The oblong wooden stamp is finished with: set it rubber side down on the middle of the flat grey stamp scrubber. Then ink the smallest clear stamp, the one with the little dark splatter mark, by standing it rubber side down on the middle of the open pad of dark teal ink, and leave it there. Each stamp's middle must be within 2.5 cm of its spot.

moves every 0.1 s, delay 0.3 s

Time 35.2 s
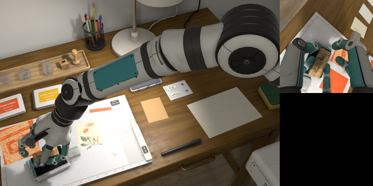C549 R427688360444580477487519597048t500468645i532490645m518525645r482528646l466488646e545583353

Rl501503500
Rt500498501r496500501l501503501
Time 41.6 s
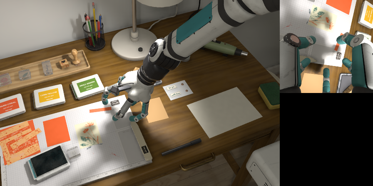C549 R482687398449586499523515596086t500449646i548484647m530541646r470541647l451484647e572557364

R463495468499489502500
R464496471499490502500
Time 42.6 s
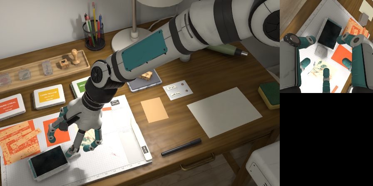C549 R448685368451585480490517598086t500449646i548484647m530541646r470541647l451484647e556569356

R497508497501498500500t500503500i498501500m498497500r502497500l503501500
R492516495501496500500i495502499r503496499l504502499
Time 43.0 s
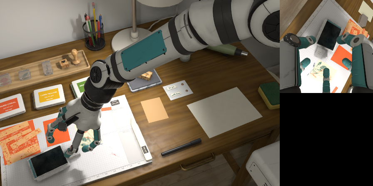C549 R448685368450585480490517598086t500449646i548484647m530541646r470541647l451484647e556569356

R491517495i500500501
R494511496t500502500i498500500m499499500r501499500
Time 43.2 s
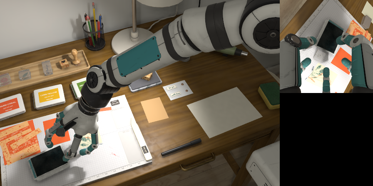C549 R445691367451585479486516598080t500452647i545485646m528539646r472539646l454485646e552574356

R498506498t500501500
R501501500t500504499i495502498m497496499r503496499l505501499
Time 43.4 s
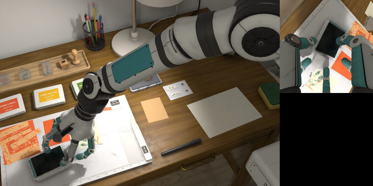C549 R442695366451585479485516598080t500452647i545486647m528539646r472539646l455485646e549578356

R503500501t500501500i499501500m500499500r501499500l501500500
R504500500t500504500i496501500m498497500r502497500l504501500
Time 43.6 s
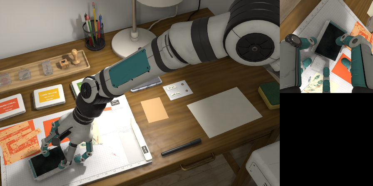C549 R441697365451585479485516598079t500453647i544485647m528539646r472538646l455486646e548579356

R503500500t500504501i497501501m498497501r502497501l504501501
R503500501i496501500
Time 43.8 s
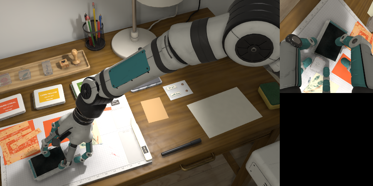C549 R441697365451585479485516598075t500454646i542486646m527537646r473537646l457486646e548579356

R503500501t500505500i496501500m497496500r503496500l504501500
R503500500t500506500i496501500m497496500r503496500l505502500
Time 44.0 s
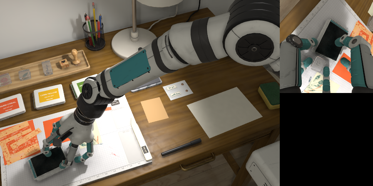C549 R442697366451585479485516598073t500456646i542487646m527536646r474536646l458486646e549579356

R503500500t500506500i496501500m497496500r503496500l505502500
R503500500t500505500i496501500m497496500r503496500l505502500
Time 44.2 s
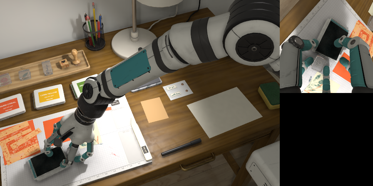C549 R442698366451584479485516598067t500459647i539487646m525534647r476534647l461487647e549579357

R503499500t500501500i499501500m499498500r501498500l501501500
R502498500t500503499i496501499m498497499r502496499l504502499
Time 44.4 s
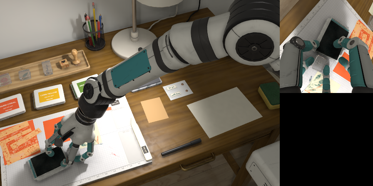C549 R443698366451584479485516598060t500463647i536488646m523531647r477531647l464488647e549579357

R501494500i497501499
R501490500t500504499i496501499m497496499r503495498l506502498
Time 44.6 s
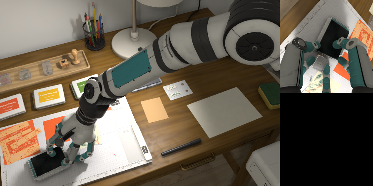C549 R443698366451584479485516598056t500465647i535489646m522530647r479530647l465488647e549579357

R501486499m498497499
R501484499
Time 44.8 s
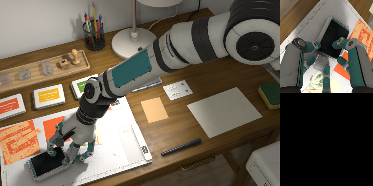C549 R443697366451584479485516598054t500466646i533489646m521528646r479530647l466488647e549579357

R502485499t500498501i501500501m501501501r499499501l499502501
R502487500r498498501
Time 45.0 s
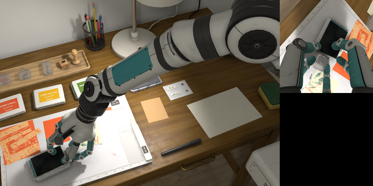C549 R443696366451584479485516598051t500468646i532490645m520527646r481529646l468488646e550578357

R501492500l498503501
hold
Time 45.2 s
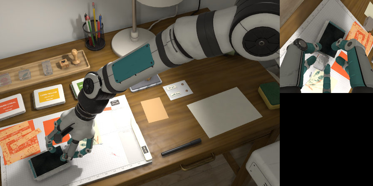C549 R443692366451584479485516598049t500468646i531490646m519526645r481529646l469488646e551575356

Rr499497500
R501498499l501503499
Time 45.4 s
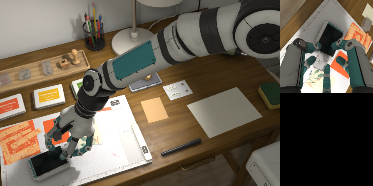C549 R443690366451584479485516598052t500467647i532490646m520527646r480529647l467488647e552574356

R499498499r500496499
R490497495l502503499
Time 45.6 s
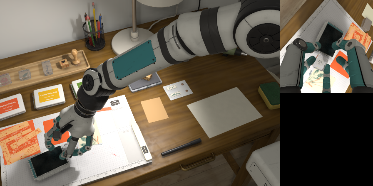C549 R443690366451585479485516598053t500467647i532489646m520527647r480529647l466488647e552574356

R479497490499500501500r500495499l502504499
R470498485r500495499
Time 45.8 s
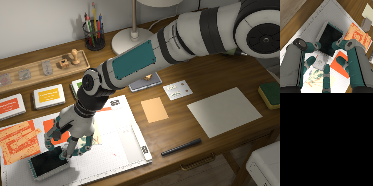C549 R443690366451584479485516598053t500467647i532489646m520527647r479529647l466488647e552574356

R467500485l503504499
R475506488500500501500r500495499
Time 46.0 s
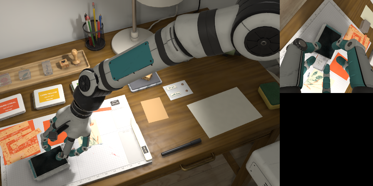C549 R440689365451584478485516598052t500467647i532490646m520527647r480529647l466488647e551576356

R487511493
R496509498l503505499
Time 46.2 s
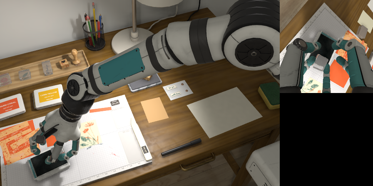C549 R430690361451584478485517597052t500466647i532490646m520527647r480529647l466488647e546583354

R500505499r500494498
Rl504505499
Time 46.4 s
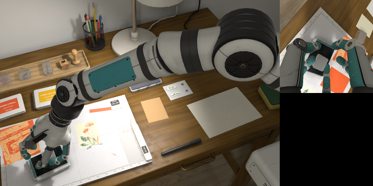C549 R427692359450584478485517597052t500466647i532490646m520527647r480529647l466488647e544585353

hold
hold
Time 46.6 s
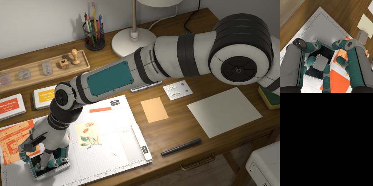C549 R426694359450584478485517597052t500466647i532490646m520527647r480529647l467489647e543588353

Rl503505498
Rt500497500i503499500m501503500r497496499l500505498
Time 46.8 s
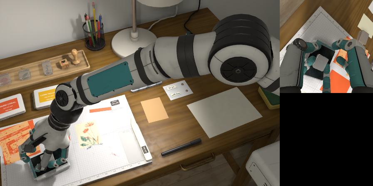C549 R426694359450584478485517597052t500466647i532490646m520527647r481528647l467489647e543588353

Rt500495500i504499500m502503500r496498499l498504498
R500497499t500497500i502499500m501502500r497497499l499505499
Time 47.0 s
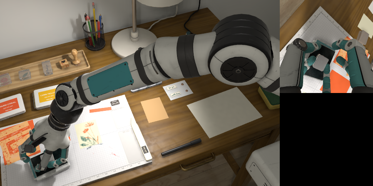C549 R426694359450584478485517597052t500466647i532490646m520527647r481528647l467488647e543588353

R499497499t500496500i504499500m503504500r495500499l496504499
R498497498t500498500i502499500m502502500r497499499l498503499
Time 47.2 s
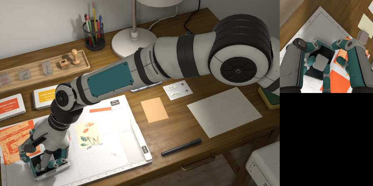C549 R426694359450584478485517597055t500464647i534489646m521529647r479529646l466489646e543588353

R498496498t500495500i505498500m503505500r495502499l495501499
R499495498t500493500i507498500m504506500r493505500l492499500
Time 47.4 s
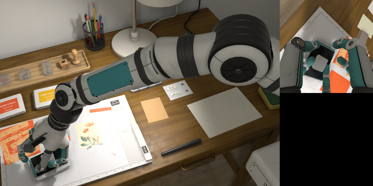C549 R426694359450584478485517597059t500462647i535488646m522530647r478530646l464489646e543588353

R499496498t500490500i510497500m506508500r491509500l488497500
R499495498t500491500i509497500m506507500r492510500l488496500
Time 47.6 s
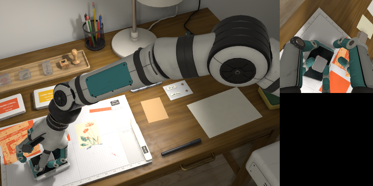C549 R425693359450584478485517597063t500460647i538488646m523532647r475531646l462490646e543589353

R500495499m504505500r498507501l494496501
R501492500t500499500i501500500m501501500r503502501l501497501
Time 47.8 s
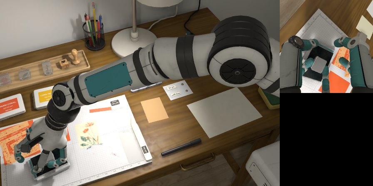C549 R424692358450584478485517597074t500455647i542486647m526536647r471535646l456489646e543589353

R504486501t500498500i503499500m502502500r502502501l500497501
R510478502t500495500i506498500m503505500r499504500l497497500
